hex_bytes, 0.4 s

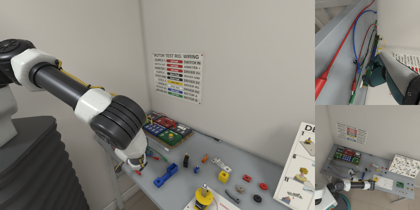R -82 543 641, 67 65 36, -47 0 88, 10, tips 15 29 124, 15 65 125, 6 44 74, -10 40 66, -21 39 59. Base. Camera 580, -3 41 91, 100 7 0

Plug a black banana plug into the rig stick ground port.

8BE7EE88381A81780FF8D80383F8008167B5803800800800800800800800800800800800800
